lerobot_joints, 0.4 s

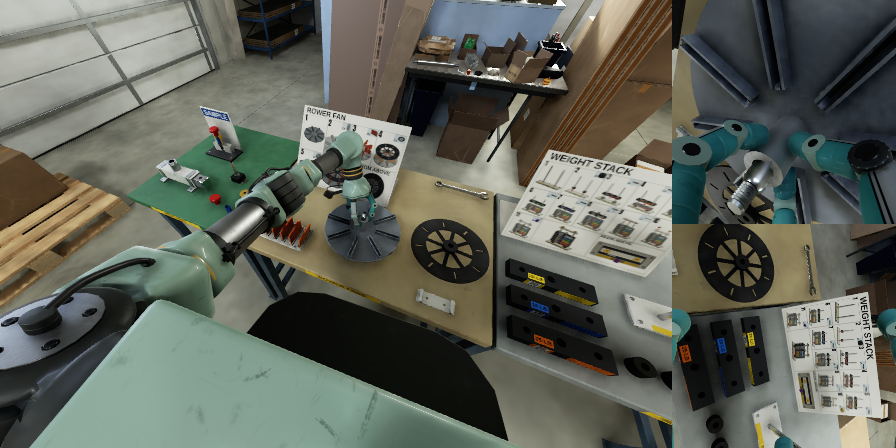R joints 2 79 41 118 -118 111 -151, 403 -450 444, 62 26 -74, 67 -66 33, 142, tips 0 -82 147, 71 41 147, -71 41 147. L joints 64 10 -54 38 116 -121 -55, 570 99 84, -32 -32 -89, 40 81 -43, 22, tips 0 13 145, 20 -10 146, -20 -11 146. Torso joints 429. Base. Head 19 52. Camera 96 22 677, 57 20 -79, 33 -94 0
{"right_j1.pos": 2.2, "right_j2.pos": 79.3, "right_j3.pos": 41.4, "right_j4.pos": 118.3, "right_j5.pos": -118.5, "right_j6.pos": 111.3, "right_j7.pos": -150.8, "right_grip.pos": 100, "right_thumb_x.pos": 0.0, "right_thumb_y.pos": -81.8, "right_thumb_z.pos": 146.7, "right_index_x.pos": 70.8, "right_index_y.pos": 40.8, "right_index_z.pos": 146.7, "right_middle_x.pos": -70.8, "right_middle_y.pos": 40.8, "right_middle_z.pos": 146.7, "left_j1.pos": 64.0, "left_j2.pos": 9.6, "left_j3.pos": -53.9, "left_j4.pos": 38.0, "left_j5.pos": 116.4, "left_j6.pos": -120.9, "left_j7.pos": -54.5, "left_grip.pos": 16, "left_thumb_x.pos": 0.0, "left_thumb_y.pos": 12.5, "left_thumb_z.pos": 144.7, "left_index_x.pos": 19.6, "left_index_y.pos": -10.0, "left_index_z.pos": 145.9, "left_middle_x.pos": -20.1, "left_middle_y.pos": -10.7, "left_middle_z.pos": 145.7, "t1.pos": 429.4, "forward.pos": 0.0, "left.pos": 0.0, "turn_left.pos": 0.0, "pan.pos": 19.1, "tilt.pos": 52.4}

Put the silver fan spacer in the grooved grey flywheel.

{"right_j1.pos": 2.3, "right_j2.pos": 79.3, "right_j3.pos": 41.4, "right_j4.pos": 118.3, "right_j5.pos": -118.4, "right_j6.pos": 111.2, "right_j7.pos": -150.8, "right_grip.pos": 100, "right_thumb_x.pos": 0.0, "right_thumb_y.pos": -81.8, "right_thumb_z.pos": 146.7, "right_index_x.pos": 70.7, "right_index_y.pos": 40.7, "right_index_z.pos": 146.8, "right_middle_x.pos": -70.7, "right_middle_y.pos": 40.7, "right_middle_z.pos": 146.8, "left_j1.pos": 64.1, "left_j2.pos": 9.5, "left_j3.pos": -53.9, "left_j4.pos": 37.6, "left_j5.pos": 116.4, "left_j6.pos": -121.0, "left_j7.pos": -54.6, "left_grip.pos": 20, "left_thumb_x.pos": 0.0, "left_thumb_y.pos": 16.9, "left_thumb_z.pos": 144.9, "left_index_x.pos": 22.7, "left_index_y.pos": -12.1, "left_index_z.pos": 146.2, "left_middle_x.pos": -23.1, "left_middle_y.pos": -13.1, "left_middle_z.pos": 146.3, "t1.pos": 429.3, "forward.pos": 0.0, "left.pos": 0.0, "turn_left.pos": 0.0, "pan.pos": 19.1, "tilt.pos": 52.4}
